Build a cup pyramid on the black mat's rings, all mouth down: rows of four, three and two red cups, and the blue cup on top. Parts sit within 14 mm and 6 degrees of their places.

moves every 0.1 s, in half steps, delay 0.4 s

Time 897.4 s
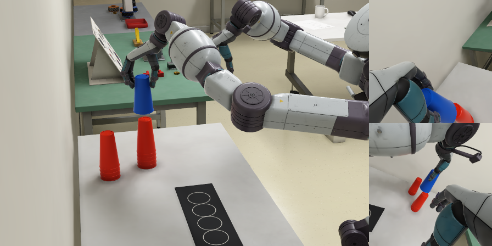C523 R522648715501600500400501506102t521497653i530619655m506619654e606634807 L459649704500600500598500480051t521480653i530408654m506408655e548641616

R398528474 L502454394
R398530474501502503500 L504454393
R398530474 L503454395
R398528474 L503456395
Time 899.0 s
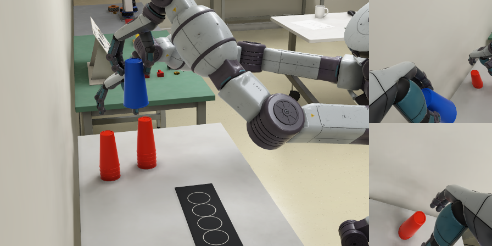C523 R436674692502600500400502508102t521497653i530619655m506619654e561640749 L463609615500600500598500480051t521480653i530408654m506408655e557629559

R495502502 L501484464
L499494486
R499500502499500502500
L500500500
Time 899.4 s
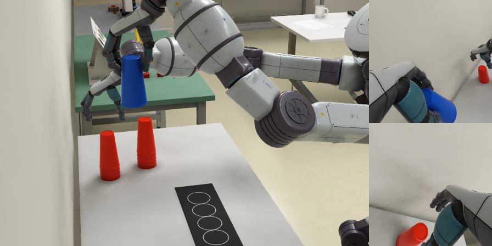C523 R426678690501600500400501509102t521497653i530619655m506619654e556641732 L464600596500600501598500480051t521480653i530408654m506408655e561624552

hold
hold
hold
R501514498t500503500i500497500m500496500
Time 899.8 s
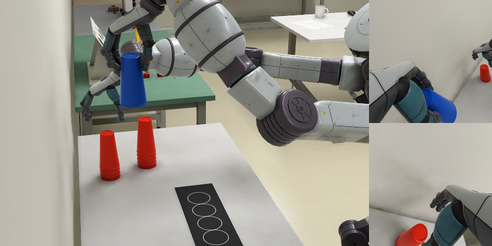C523 R425678690500600500400500509102t521497653i530619655m506619654e556641732 L464599593500600500598500480051t521480653i530408654m506408655e562623550

R503532499t500506500i500494500m500493500
R504554500t500509500i500491500m500490500
R504564500t500510500i500490500m500489500
R503574499t500511500i500489500m500489500
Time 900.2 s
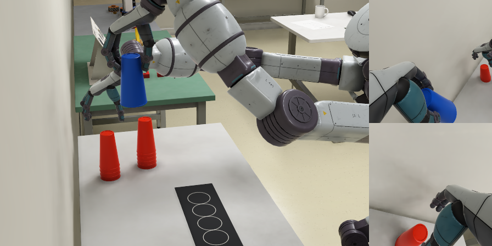C523 R425678690500600500400500509102t521497653i530619655m506619654e556641732 L464599593500600500598500480051t521480653i530408654m506408655e562623550

R500570500t500510500i500489500m500489500
R500558500t500510500i500489500m500489500
R500540500t500509500i500489500m500489500
R500520500t500509500i500489500m500489500
